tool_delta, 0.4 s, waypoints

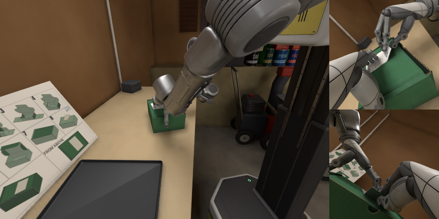R 13 311 770, -84 53 -16, -52 -85 -10, 0, tips 17 39 134, 24 51 135, 6 53 134, -11 52 132. L -20 356 672, -3 99 15, 23 15 -96, 104, tips 6 39 115, 25 -142 112, 6 -143 113, -11 -143 108. Camera 1263, -2 43 90, 100 4 0

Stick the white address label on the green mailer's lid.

R500500500t501509498i501500500m501500500r500498499 L501502508498500500499t500500500i500500500m500505502r500500500
